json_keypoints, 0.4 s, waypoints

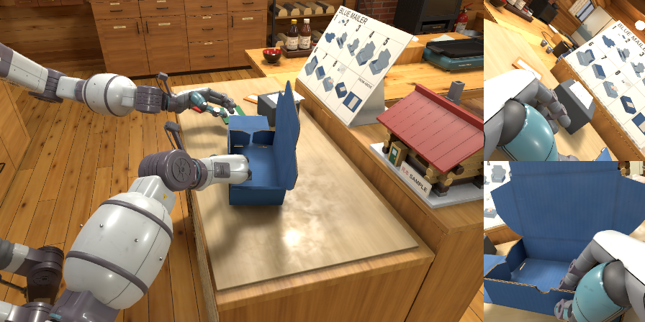R 694 -55 855, 19 72 -67, 97 -25 0, 0, tips 21 48 152, 29 66 154, 6 66 153. L 758 261 870, 74 -62 -26, -63 -78 7, 44, tips 21 -26 153, 30 -90 154, 6 -90 154. Base. Camera 538 -760 1388, 21 79 -57, 96 -26 -1
{"right": {"points": [671.5, -141.1, 935.2, 684.4, -52.2, 855.0, 703.7, -57.3, 855.0], "thumb": [20.8, 48.5, 152.0], "index": [28.9, 65.7, 153.9], "middle": [6.3, 65.7, 153.4]}, "left": {"points": [669.9, 335.7, 901.3, 738.5, 236.6, 871.7, 778.4, 285.9, 867.4], "thumb": [21.4, -26.2, 153.4], "index": [30.1, -89.9, 154.3], "middle": [5.9, -90.4, 154.3]}, "base": [0.0, 0.0, 0.000]}

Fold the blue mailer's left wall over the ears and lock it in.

{"right": {"points": [671.8, -141.2, 935.0, 684.5, -52.2, 855.0, 703.9, -57.2, 854.9], "thumb": [22.7, 73.2, 141.4], "index": [28.7, 49.6, 146.4], "middle": [6.7, 57.0, 148.8]}, "left": {"points": [682.9, 323.8, 883.3, 751.7, 224.9, 853.6, 791.3, 273.8, 849.4], "thumb": [21.5, -27.0, 153.3]}, "base": [0.0, 0.2, 0.000]}
